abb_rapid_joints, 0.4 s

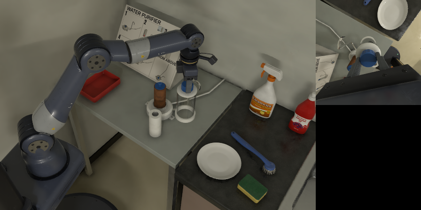R joints 44 46 44 0 90 -163, 474 -406 276, 1 -1 -100, -88 -48 0, 45. Torso joints 533. Camera -407 -650 1109, 64 27 -72, 39 -92 1
MoveAbsJ [44.4,45.6,43.6,-0.1,90.0,-162.9], vmax, fine, tool0;
g_MoveTo 44.8;
Set_torso [533.2];

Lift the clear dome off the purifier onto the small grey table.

MoveAbsJ [44.3,48.4,53.2,-0.1,77.5,-162.8], vmax, fine, tool0;
g_MoveTo 35.2;
